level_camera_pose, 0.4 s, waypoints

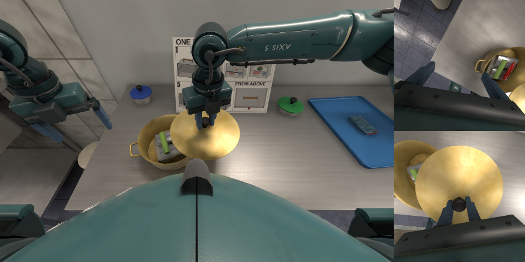R 25 317 278, 1 100 -1, 93 0 36, 29. L -298 294 232, 0 100 0, 94 0 35, 110. Base. Head 0 52. Camera 475, 0 79 62, 100 0 0
R506579320501600499593500536029 L425573308500600500594500535110 B500500500 E500500

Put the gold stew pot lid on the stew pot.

R480579322501600500593499536021
